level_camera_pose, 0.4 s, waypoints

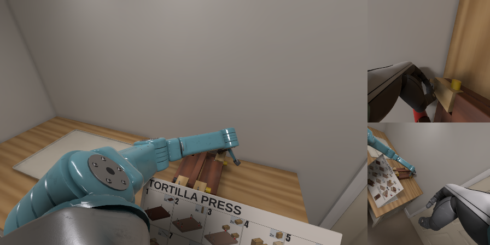R 426 28 -75, 0 100 0, 0 0 100, 17, tips 15 24 124, 15 69 125, 7 44 74. L 175 543 638, -33 87 36, -68 5 -74, 0, tips 19 -40 104, 20 -51 105, 7 -45 63. Base. Head 60 31. Camera 611, 0 52 86, 100 0 0
R607507231500600500500500600017t500500500i500500500m500500500 L544636410467587536432505426000t500500500i500500500m500500500 B500500500 E500500

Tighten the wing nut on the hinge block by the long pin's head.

L543636410467587536433505426002t499506501i499491501
